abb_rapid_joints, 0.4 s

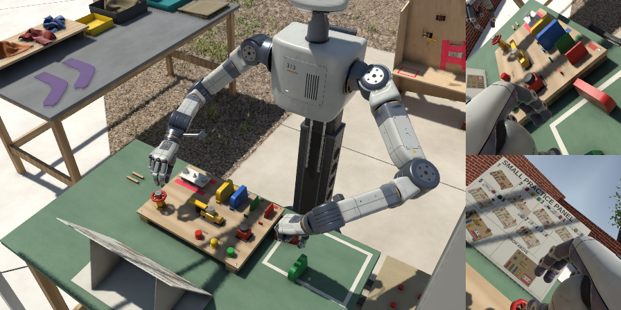R joints 8 46 -13 114 29 -40 20, 586 -276 1005, 48 12 -87, 84 21 50, 30, tips 15 25 125, 24 69 125, 6 69 125, -10 40 66, -22 39 60. L joints 54 45 -55 84 98 -78 -66, 542 202 970, 0 -1 -100, 8 100 -1, 38, tips 15 -20 124, 24 -73 126, 6 -73 125, -10 -40 66, -21 -39 59. Torso joints 788. Base. Camera 1294 532 2013, -61 -44 -65, -57 82 -3
T_ROB_R: MoveAbsJ [8.1,45.6,-13.4,114.2,29.1,-40.3,20.1], vmax, fine, tool0;
T_ROB_R: g_MoveTo 29.9;
T_ROB_R: Set_thumb [15.2,24.5,124.5];
T_ROB_R: Set_index [24.1,69.4,125.4];
T_ROB_R: Set_middle [6.0,69.4,125.5];
T_ROB_R: Set_ring [-9.8,39.9,65.9];
T_ROB_R: Set_little [-21.5,39.2,59.8];
T_ROB_L: MoveAbsJ [53.8,44.7,-54.9,84.0,98.3,-78.4,-66.1], vmax, fine, tool0;
T_ROB_L: g_MoveTo 37.5;
T_ROB_L: Set_thumb [14.6,-20.4,124.2];
T_ROB_L: Set_index [23.5,-73.1,125.6];
T_ROB_L: Set_middle [6.1,-72.8,125.3];
T_ROB_L: Set_ring [-10.1,-40.2,65.9];
T_ROB_L: Set_little [-21.1,-39.4,59.0];
Set_torso [788.1];
Set_base [0.0,0.0,0.0];

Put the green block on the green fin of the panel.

T_ROB_R: MoveAbsJ [8.0,45.6,-13.3,114.3,29.1,-40.4,20.2], vmax, fine, tool0;
T_ROB_R: Set_thumb [15.4,24.1,124.6];
T_ROB_R: Set_index [24.1,69.3,125.4];
T_ROB_R: Set_middle [6.0,70.2,125.7];
T_ROB_R: Set_ring [-9.8,39.8,65.9];
T_ROB_R: Set_little [-20.8,39.0,59.5];
T_ROB_L: MoveAbsJ [52.2,44.1,-56.6,75.4,99.1,-77.2,-75.7], vmax, fine, tool0;
T_ROB_L: g_MoveTo 37.6;
T_ROB_L: Set_thumb [14.8,-19.8,124.3];
T_ROB_L: Set_index [23.5,-73.2,125.6];
T_ROB_L: Set_middle [6.1,-73.2,125.3];
T_ROB_L: Set_ring [-10.1,-40.2,66.0];
T_ROB_L: Set_little [-21.5,-39.5,58.2];
